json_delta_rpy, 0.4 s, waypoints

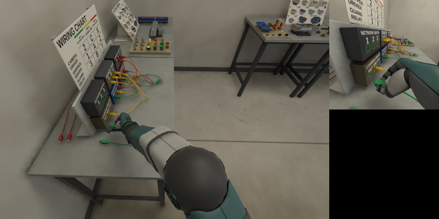R 63 735 74, -45 50 -74, 68 73 8, 3, tips 16 34 124, 17 59 125, 7 45 63. Base. Head 53 49. Camera -13 236 698, 40 52 -75, 79 -61 0

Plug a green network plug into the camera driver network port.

{"arm": {"position": {"x": 26.2, "y": 34.4, "z": -16.3}, "rotation": {"roll": 1.0, "pitch": -2.1, "yaw": -0.5}, "grip": 0.00, "thumb": {"thumb_x": 1.7, "thumb_y": 16.9, "thumb_z": -6.0}, "index": {"index_x": 2.2, "index_y": -16.5, "index_z": -6.8}, "middle": {"middle_x": 0.0, "middle_y": 0.0, "middle_z": -0.1}}}
